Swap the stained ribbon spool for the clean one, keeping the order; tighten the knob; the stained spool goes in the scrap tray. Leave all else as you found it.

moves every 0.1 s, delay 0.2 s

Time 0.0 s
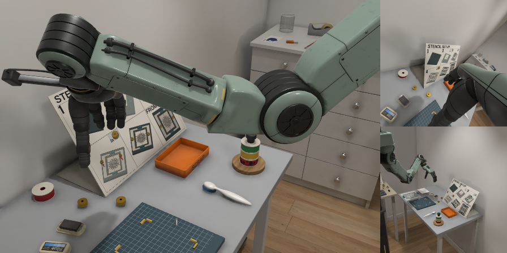C530 R456597402495600500506500600115t519487648i527625649m505626650r484626645e542569382

hold
R500497500
R500490500e500491500
R500482500e500482500
R500476500e499477500
R501475500e499478500
R500477500e499479500
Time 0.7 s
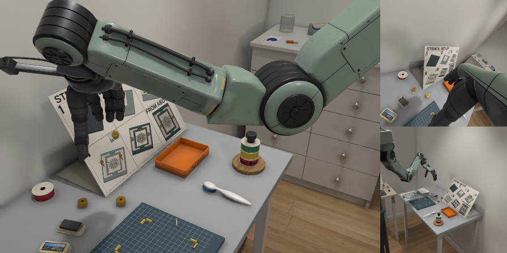C530 R456591402495600500506500600115t519487648i527625649m505626650r484626645e541565382

R500480500e500480500
R500483500e501481500
R500489500e502484500
hold
hold
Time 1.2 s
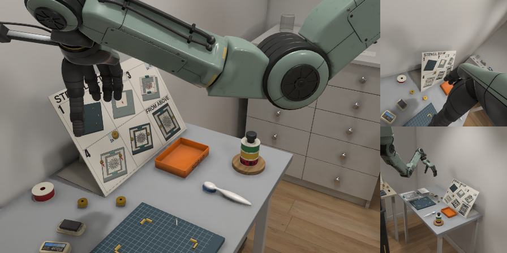C530 R456580402495600500506500600115t519487648i527625649m505626650r484626645e541553382

hold
hold
hold
Rm500499500
Ri498500500m500486501r500492501
Ri495500500m501449484r500462497
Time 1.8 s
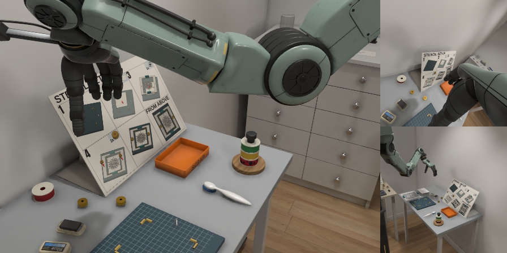C530 R456580402495600500506500600115t519487648i527625649m505626650r484626645e542552382

Ri493500499m502432456r502428468
Rm502446447r502435444
Rm502477460r504464440
Rr502492464
Rm501498492
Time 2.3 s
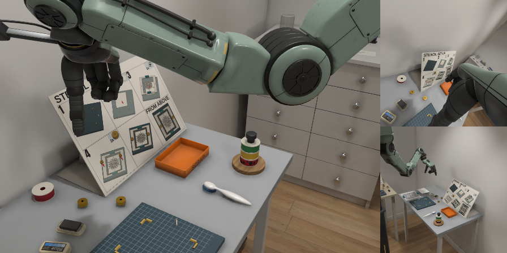C530 R456580402495600500506500600083t519487647i520625648m507555604r486551604e542551382

Rm500500495r500500496
Rm500500496
Rr500500499
hold
hold
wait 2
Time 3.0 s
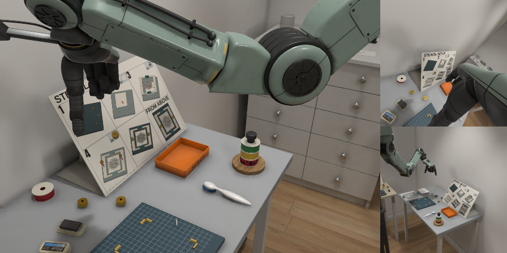C530 R456580402495600500506500600082t519487647i520625648m508553590r487549580e542551382

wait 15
R505503508500498500500t500503501i499491502
R510506517500496501500t500506501i499487502
R517511529500494502500t500509501i500485501
R523514537501494502500t500510500i500488500
R529516540501495502500t500510500i500490500
R533516540t500511500i500490500
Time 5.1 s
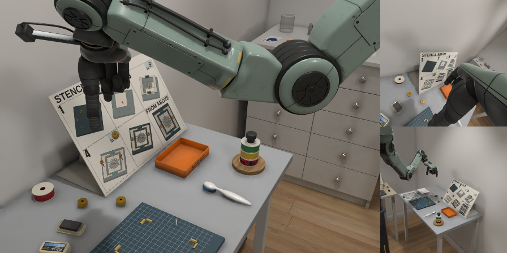C530 R461583411494600500499500600067t520495649i519610650m508553590r487549580e547557385

R537516537501503501500t500511500i500489500
R541515533501508502500t500512500i500489500
R543515530501512502500t500511500i500495500
R545515528501515501500t500511500i500495500
R546516527501517500500t500502500i500495500
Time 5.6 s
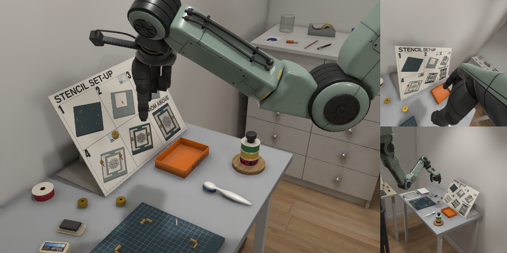C530 R482592431490599501504499600042t520511649i519594650m508553590r487549580e567571394

R545517527501517501500t501514498i502481497m500500497r500500498
R543519527501517501500t499500500i500499500m500500499r500499500
R542520528501517501500t500503500m500500501
R540521529501516501500m500500502r500500501
R540522530501515501500
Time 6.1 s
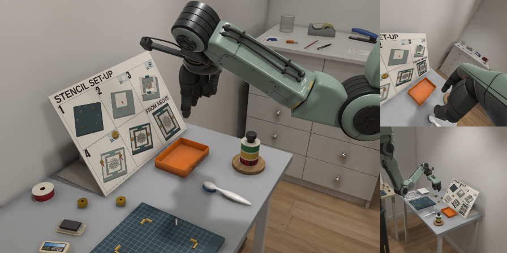C530 R506601447488599506534499594026t520523648i520584649m508552588r487548579e583578397

R540522530501515501500
R540522529501516502500
R542522528501517502500
R543521526501517501500
R541519524501518500500
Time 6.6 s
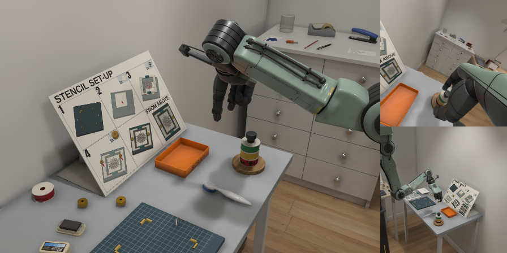C530 R529613463486599510560500580030t520522649i520590650m508552590r487548580e597581399

R537519520499518498500
R523518514496514495500
R510517508493510494500
R502512504493506494500
R499507502495503495500
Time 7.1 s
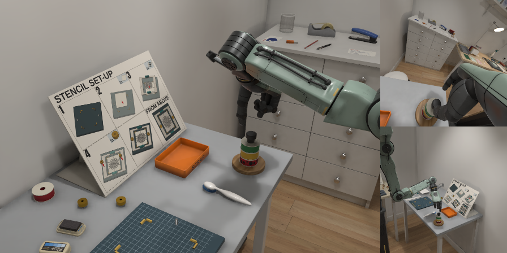C530 R547624474492599509581501558030t520522649i520590650m508552590r487548580e601582400

hold
R500500499
hold
hold
R500506499499500500500t500502500i500498500
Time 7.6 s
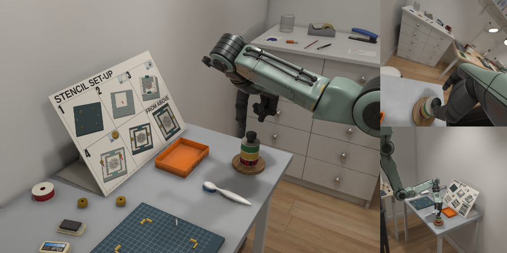C530 R548627474498600503584500555030t520522649i520590650m508552590r487548580e596580404

R499512497498501499500t500504500i500497500
R499517496498501498500t500511499i501490499m500500497r500500498
R499519497498500499500t500502500i500498500m499500500r499500500
R500516499t500503500i500497500m500500501r500500501
R500511500t500503501i500496501m500500502r500500501
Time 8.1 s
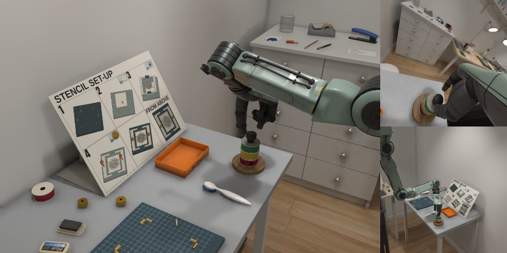C530 R548633473500600501584500554021t520528648i520584650m508552588r487548579e596580404

R500506500t500508500i501491500
Rt500503499i500496499
Rt501517496i502483495m500500497r500500498
Rt503530490i505470489m500499496r500500496
Rt504541483i507460482
